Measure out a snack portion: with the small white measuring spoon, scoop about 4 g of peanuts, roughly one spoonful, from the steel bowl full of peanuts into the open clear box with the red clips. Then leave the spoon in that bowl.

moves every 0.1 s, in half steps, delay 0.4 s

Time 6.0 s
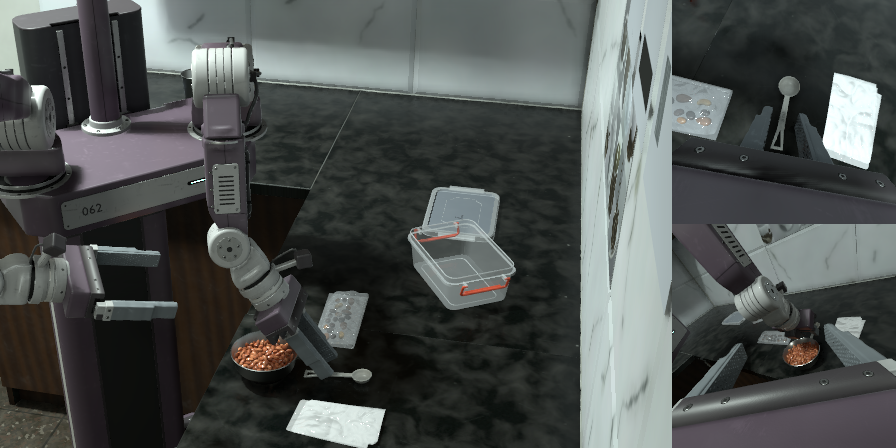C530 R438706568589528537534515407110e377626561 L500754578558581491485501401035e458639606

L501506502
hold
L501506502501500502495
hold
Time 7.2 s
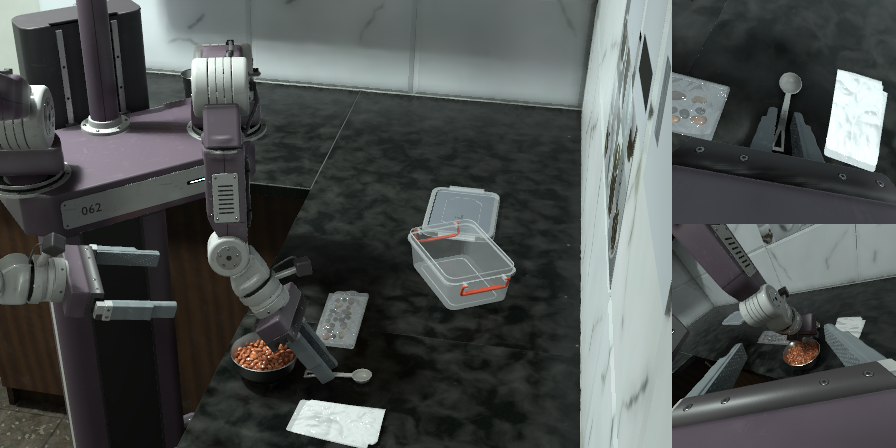C530 R438706568589528537534515407110e377626561 L500756578559581491485500401017e458641606

hold
L503506503501500502497
hold
hold
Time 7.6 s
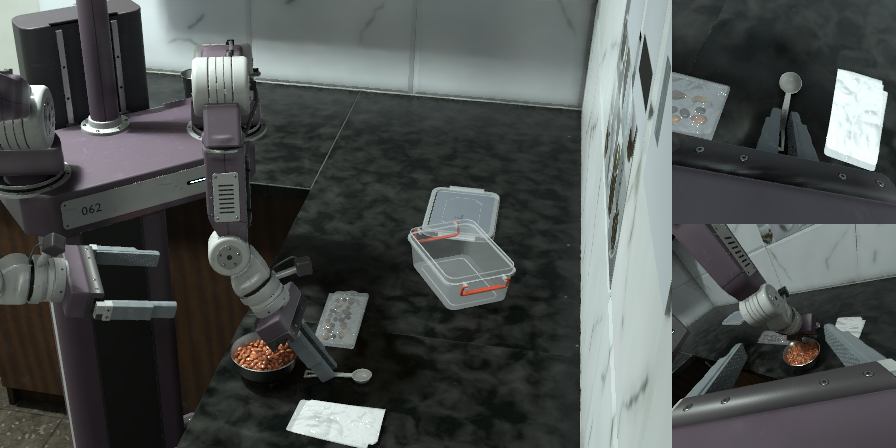C530 R438706568589528537534515407110e377626561 L500756578558581491485500401009e458641606

L503506503500500500500
hold
hold
L509484501
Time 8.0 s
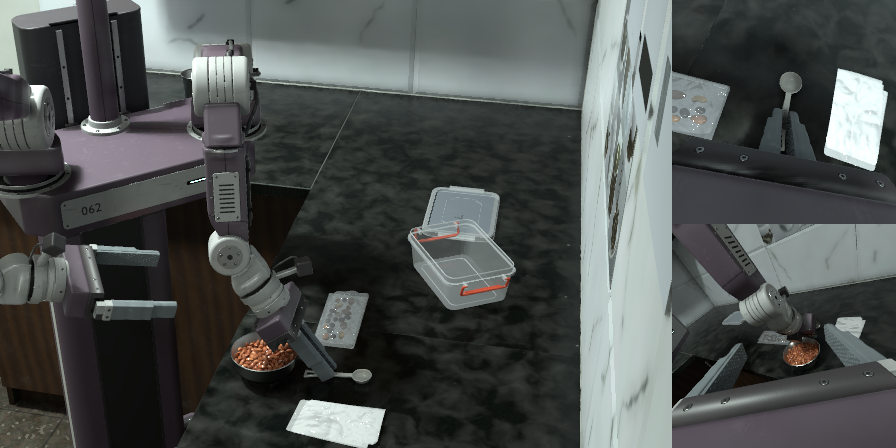C530 R438706568589528537534515407110e377626561 L500756578558581491485500401009e459641606

L513464500
L509444495499508504500
L499440490499516509500
L487454485498522513500
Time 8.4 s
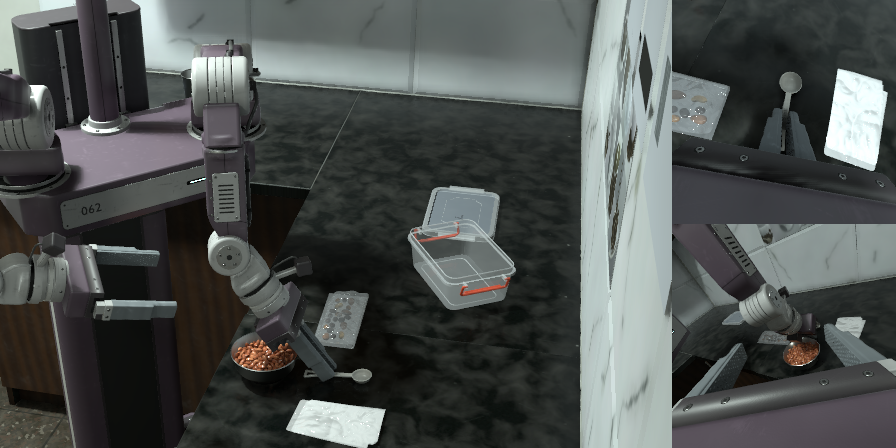C530 R438706568589528537534515407110e377626561 L501755578558581491485500401009e459640606

L475474483497528516500
L468482481495532518500
L465482484496532520500
L465482488499532521500
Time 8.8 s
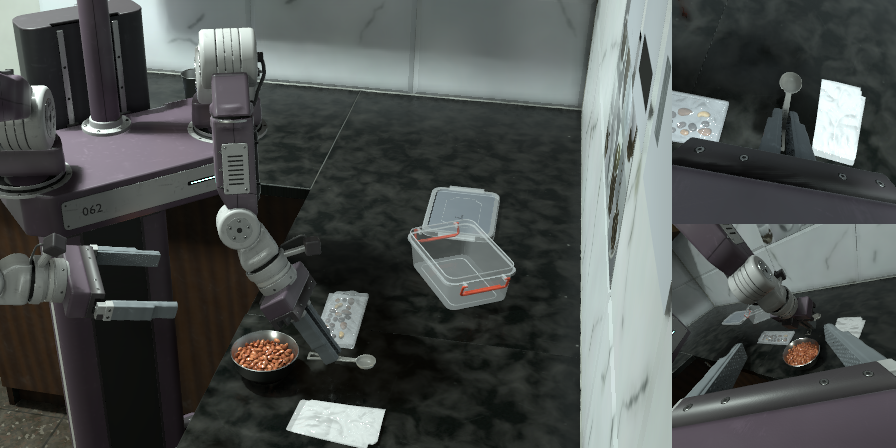C530 R438706568589527537534515407110e377626561 L501744575552584485475498403009e461628611

L464480493500534519500
L461482496500534519500
L460482500502534520500
L462484506504534520500
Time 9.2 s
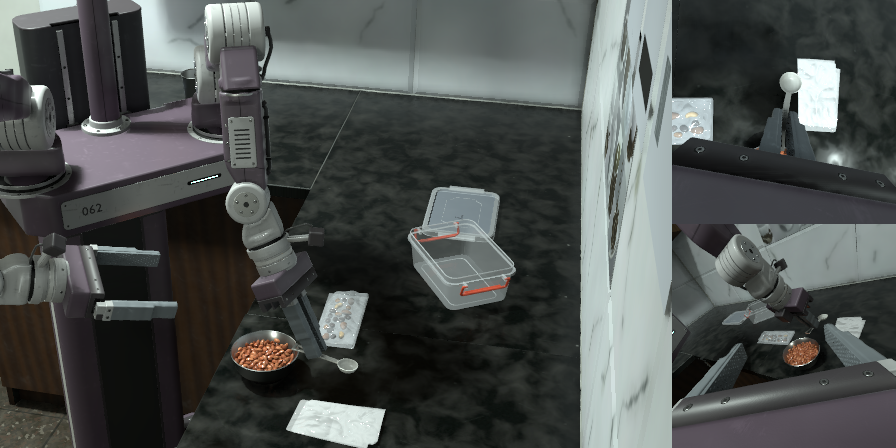C530 R438706568589528537534515407110e377626561 L493740571535590473454491412009e464621616

L465484507504534518500
L466486513506534517500
L468488519508534516500
L472490524509534514500
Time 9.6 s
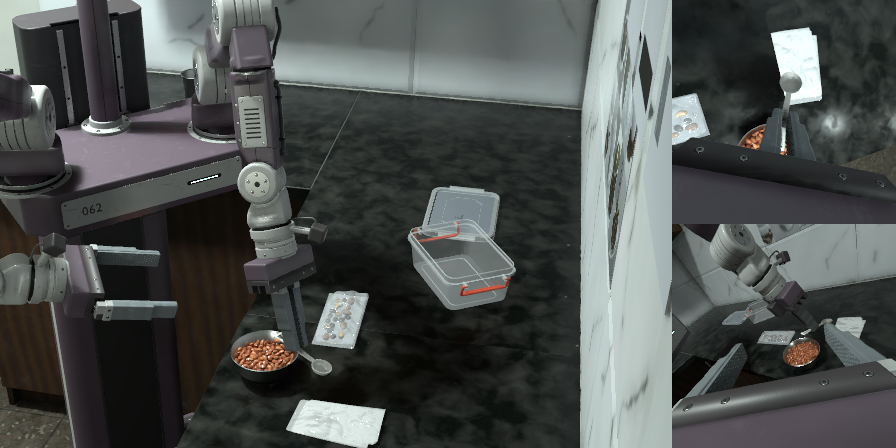C530 R438706568589528537534515407110e377626561 L485737571515594468435485426009e467616621

L475490527511534513500
L478492530512534511500
L481494533513534508500
L486494534515534508500
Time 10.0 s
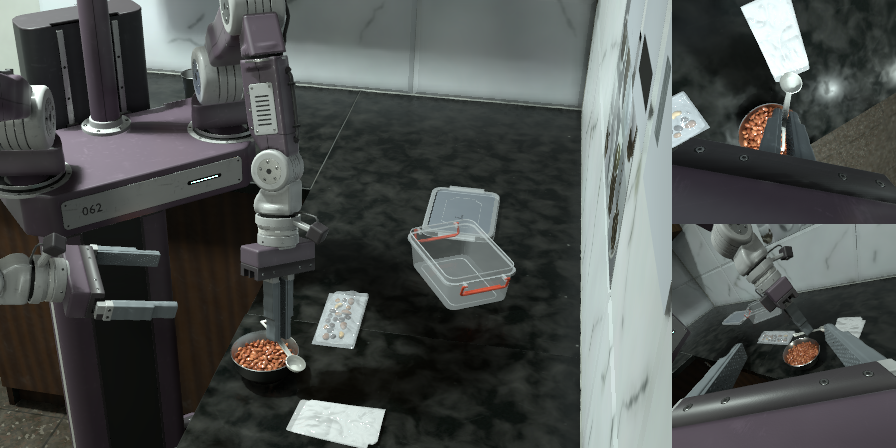C530 R439706568589528537534515407110e377626561 L478734574496596471420480444009e470614624

L490494535517534507500
L495494535516534505500
L497494537518534503500
L501494535519532500500
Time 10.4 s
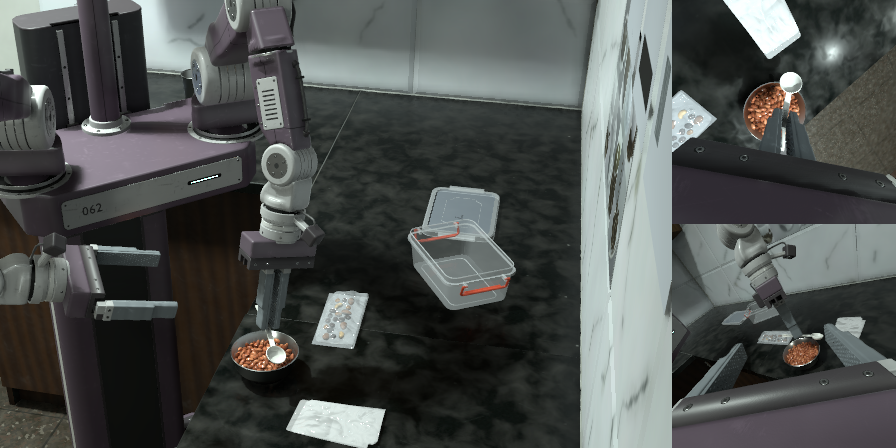C530 R439706568589528537534515407110e377626561 L474733581484597483409479464009e472613625

L503494535518532498500
L505494534518532498500
L509494533520532496500
L509492529519528494500
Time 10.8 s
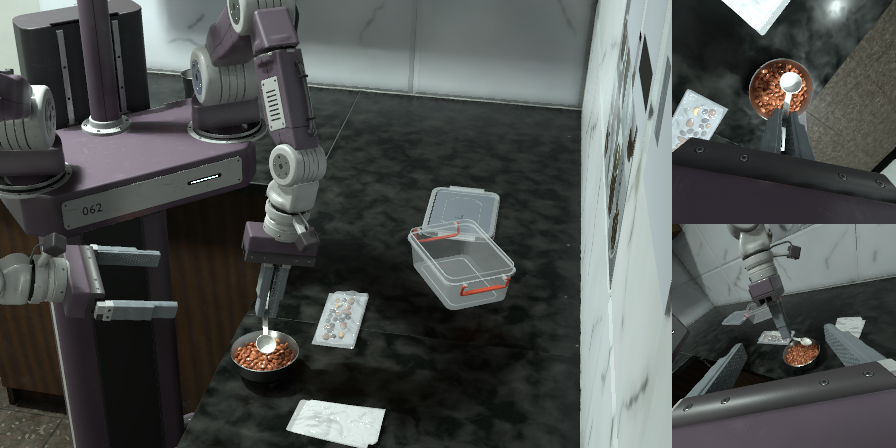C530 R439706568589528537534515407110e377626561 L474732588480598501403480484009e472615624

L510492524517524494500
L507494521513520496500
L505496515510514497500
L502496508504508499500
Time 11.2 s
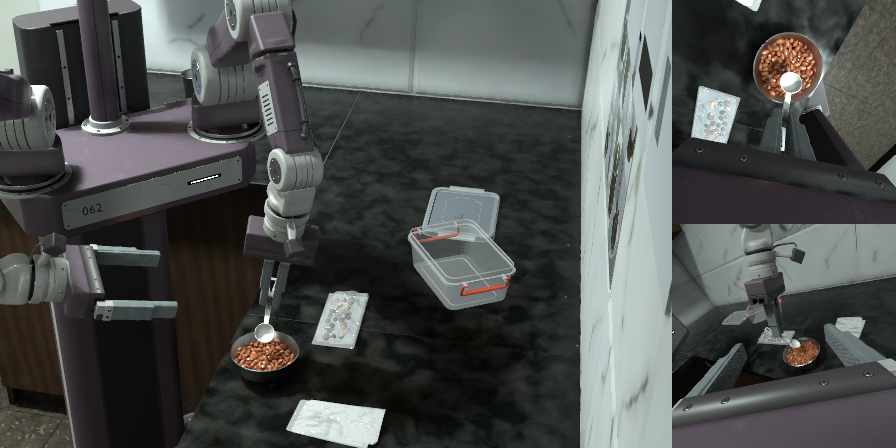C530 R439706568589528537534515407110e377626561 L475730594485597518401484504009e471616622

L501498504
hold
hold
L500512500504500499500
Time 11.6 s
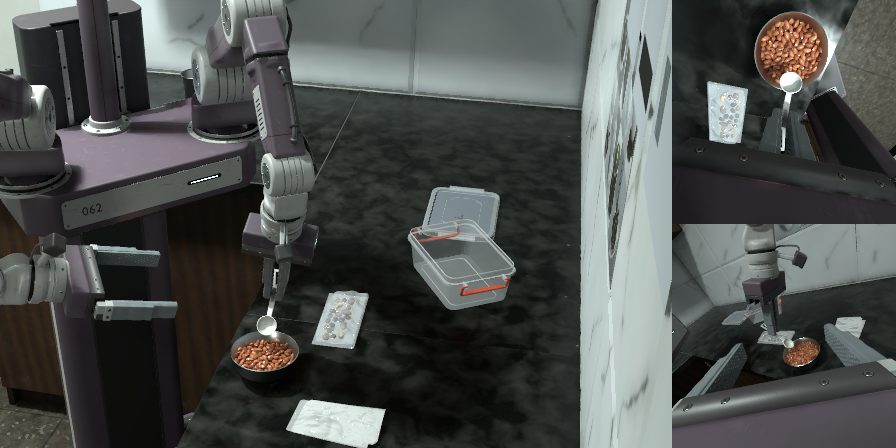C530 R438706568589528537534515407110e377626561 L477729597489596526402485514009e470618621

L499526496506500500500
L498532492506500500500
L498532492504500501500
L498528494504500501500
L499526496
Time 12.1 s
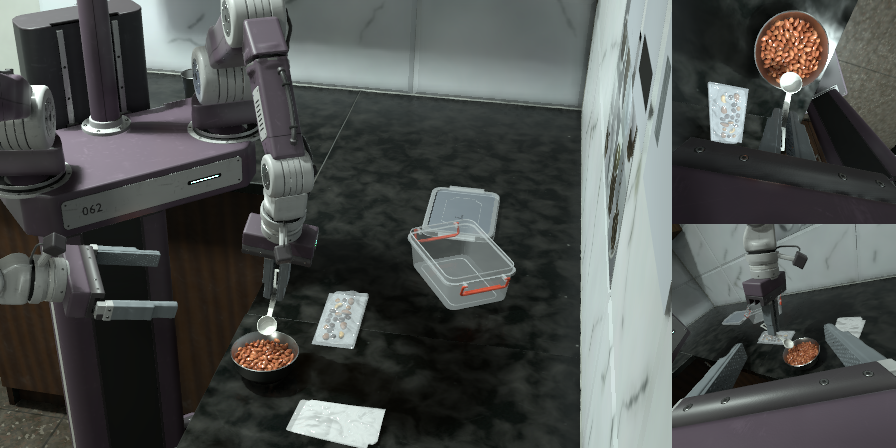C530 R438706568589528537534515407110e377626561 L477731597490595528402485514009e470621618

L499522492497500499500
L500520487491500499500
L503518484486502502500
L505514484481506506500
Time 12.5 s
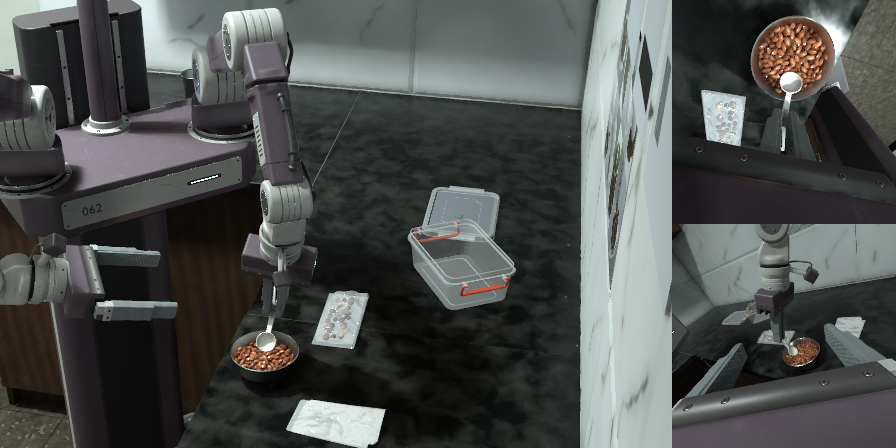C530 R439706568589528537534515407110e377626561 L476738595489594532402484513009e471628614

L506506485477508507500
L507496489475510508500
L508490493475510508500
L508488498475512508500
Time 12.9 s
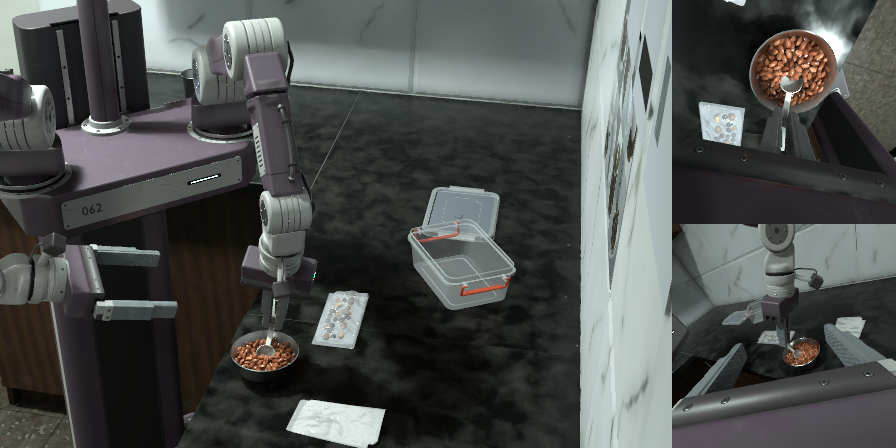C530 R438706568589528537534515407110e377626561 L476742592488596526403484516009e472628614

L506490500475514508500
L505494503474516511500
L508498504472516511500
L509498503471516509500
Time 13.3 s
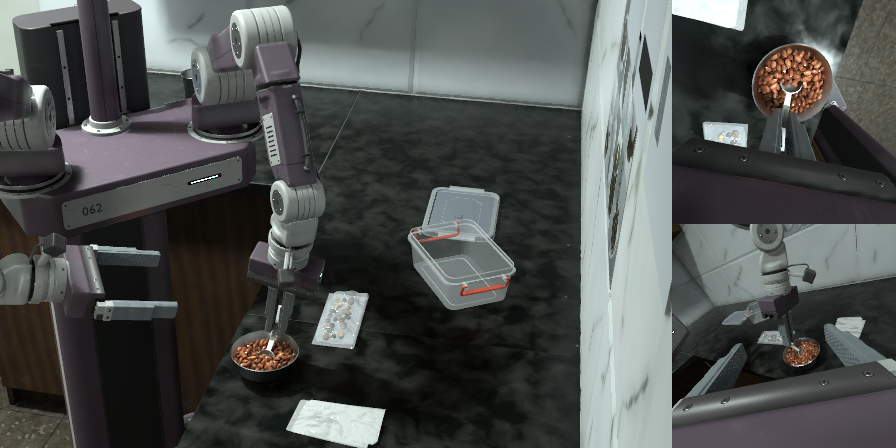C530 R439706568589528537534515407110e377626561 L478742589484598510405482526009e475623619

L509500501472516505500
L507500502472518503500
L507500502472520503500
L508500499472520505500
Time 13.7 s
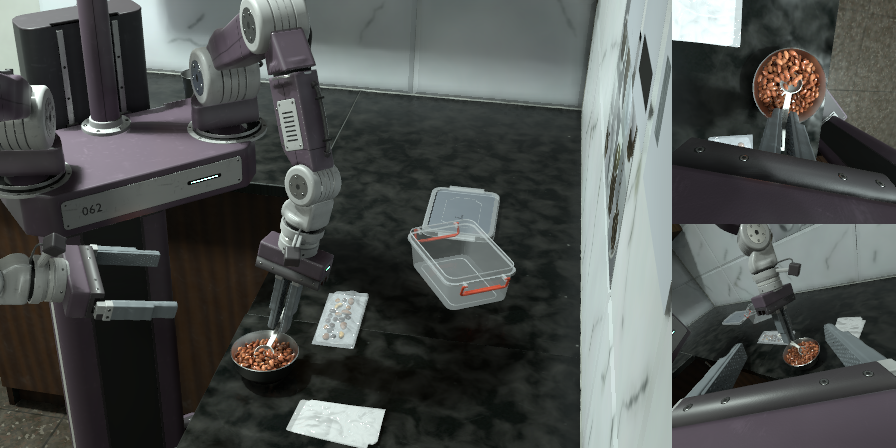C530 R438706568589528537534515407110e377626561 L479741589477597493410482540009e480620624

L506500498472518505500
L507500496472518503500
L505500496475516502500
L503498497480512502500
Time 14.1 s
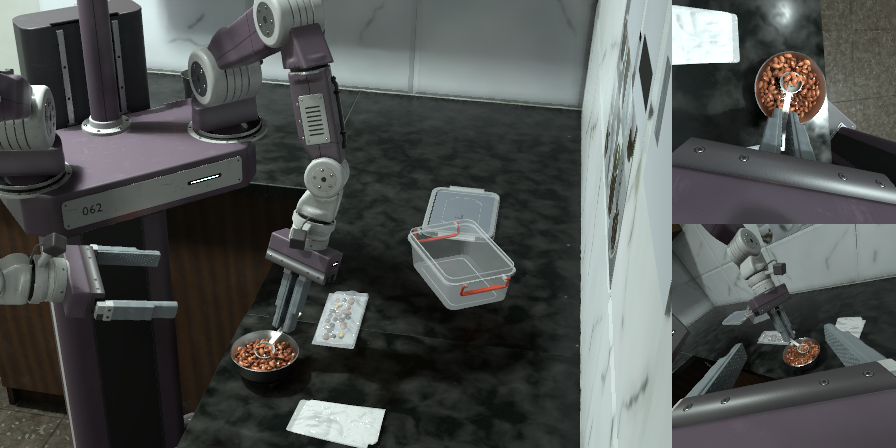C530 R438706568589528537534515407110e377626561 L481741589472593477417489554009e486620627

L502498499488506502500
hold
hold
hold
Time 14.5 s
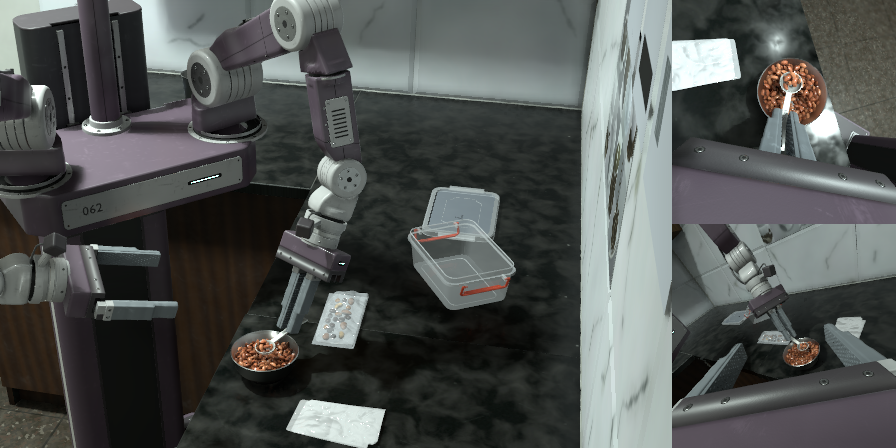C530 R439706568589528537534515407110e377626561 L483741588467587464424498565009e491622629

hold
hold
L498498501
hold
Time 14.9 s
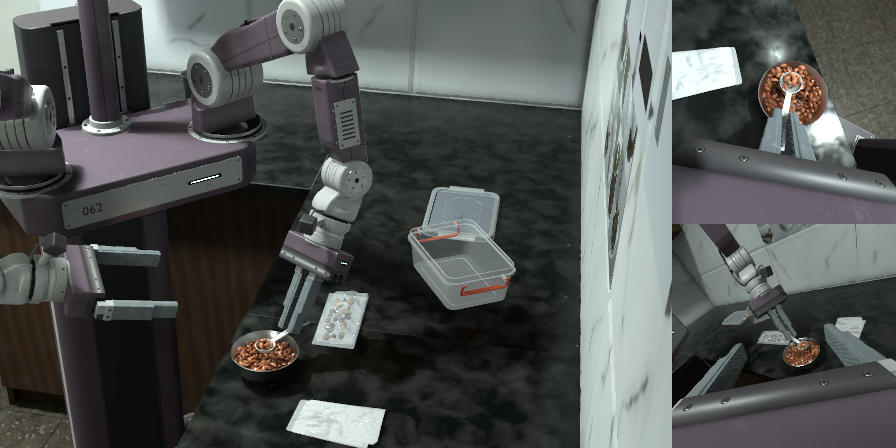C530 R439706568589528537534515407110e377626561 L483741588466586461425500566009e492623630

hold
L499500503
hold
L501498504
L512494517500496500500
L525492532500490500500
L541488550502484499500
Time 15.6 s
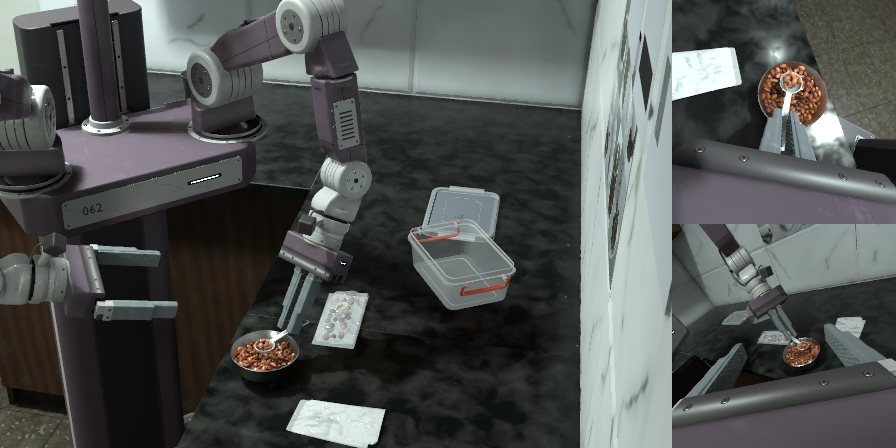C530 R439706568589528537534515407110e377626561 L482741588466586462425500566009e492623630

L553486560502478499500
L560484569502476499500
L562484572502474499500
L564484574502474499500
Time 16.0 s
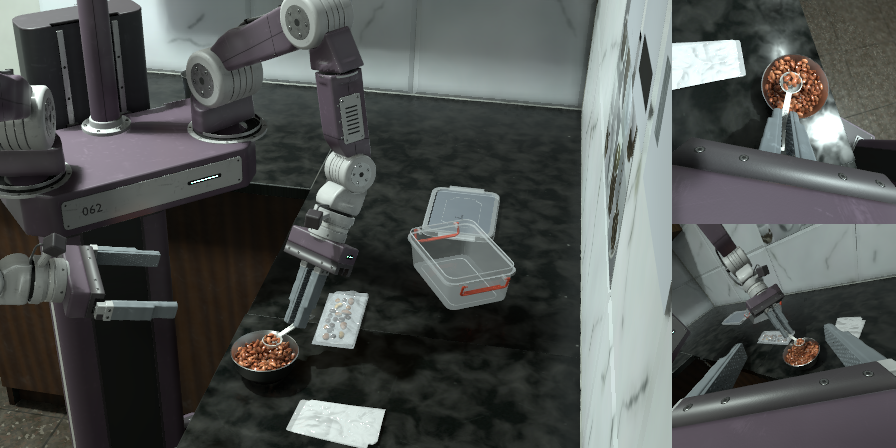C530 R439706568589528537534515407110e377626561 L488740594468586460421500561009e495621635

L564484572502474499500
L564486572503474501500
L564486572503472501500
L564486572502472499500
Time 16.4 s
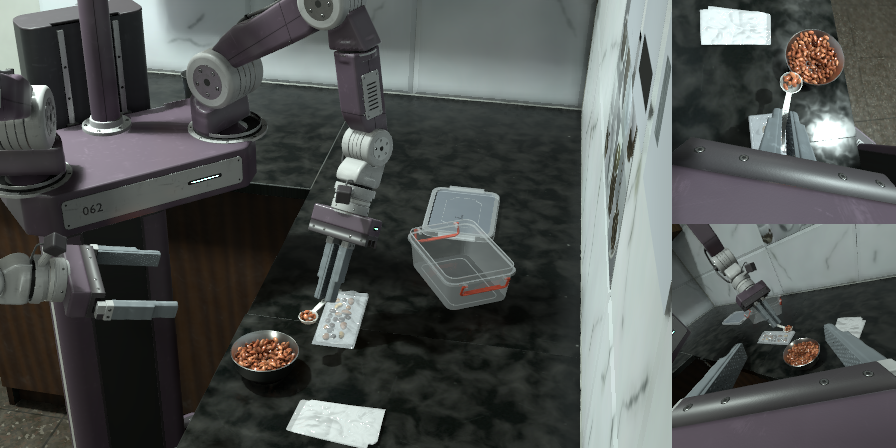C530 R439706568589528537534515407110e377626561 L501737608477586455411500545009e501617648

L563486570504474499500
L563488570504474499500
L564490567502472499500
L562492568502472499500
